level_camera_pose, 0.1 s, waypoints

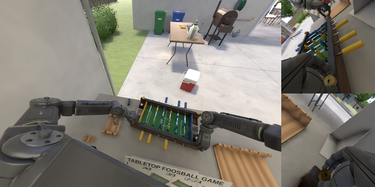R 369 649 148, -1 100 0, -30 -1 -96, 21, tips 12 21 104, 20 54 106, 5 55 106, -8 33 55, -18 32 50. L -56 649 299, 0 100 0, -100 0 -5, 17, tips 13 -25 104, 21 -54 105, 5 -56 105, -8 -36 47, -18 -35 43. Base. Camera 750, 0 75 66, 100 0 0
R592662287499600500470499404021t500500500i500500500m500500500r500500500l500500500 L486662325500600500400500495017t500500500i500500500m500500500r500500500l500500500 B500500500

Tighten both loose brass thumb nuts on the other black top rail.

R592662288499600500416500446004t501511498i499493498m500495498r500500496l502500497 L486662325500600500400500494003t501487496i498506498m500507497l500501501 B500501500
